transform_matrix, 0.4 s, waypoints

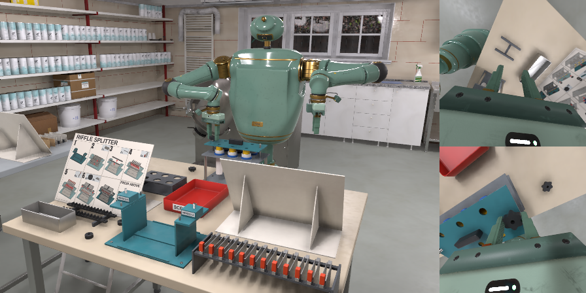R 327 -165 209, 0 1 -100, -30 -95 -1, 36. L 342 324 299, 0 0 -100, 96 30 0, 40. Base. Camera 1938 570 663, -88 -38 -27, -40 92 1
right matrix: 0.954 -0.301 0.001 0.327 -0.301 -0.954 0.007 -0.165 -0.001 -0.007 -1.000 0.209; gripper: 0.036
left matrix: -0.296 0.955 -0.004 0.342 0.955 0.296 0.000 0.324 0.001 -0.004 -1.000 0.299; gripper: 0.040
base: 0.000 0.000 0.000

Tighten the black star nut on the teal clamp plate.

right matrix: 0.606 -0.796 0.004 0.327 -0.796 -0.606 0.004 -0.165 -0.001 -0.006 -1.000 0.209; gripper: 0.034
